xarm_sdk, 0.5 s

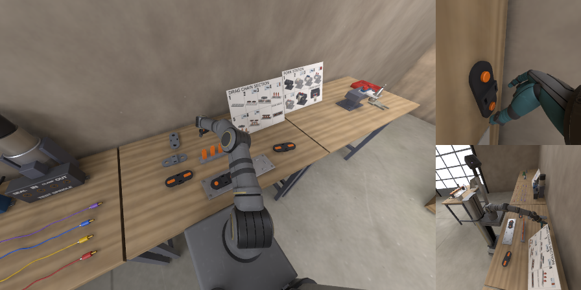R 726 -145 47, 21 -67 -71, 95 31 0, 48, tips 13 -2 105, 13 80 105, 5 36 62. Base. Head -26 49. Camera 11 124 686, 59 -29 -75, -44 -90 0
arm.set_servo_cartesian([726.3, -144.6, 46.6, -179.9, 44.7, 107.9])
arm.set_gripper_position(502)
arm.move_thumb(12.5, -1.8, 104.9)
arm.move_index(12.7, 80.4, 105.4)
arm.move_middle(5.2, 36.4, 62.4)
base.move(0.0, 0.0, 0.0)
head.move(-25.8, 48.6)

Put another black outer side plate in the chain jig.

arm.set_servo_cartesian([726.6, -144.6, 20.9, -180.3, 45.0, 107.1])
arm.set_gripper_position(473)
arm.move_thumb(12.5, -1.6, 103.9)
arm.move_index(12.7, 78.2, 105.4)
arm.move_middle(5.2, 36.6, 61.6)
base.move(0.0, 0.1, 0.0)
head.move(-25.7, 48.7)
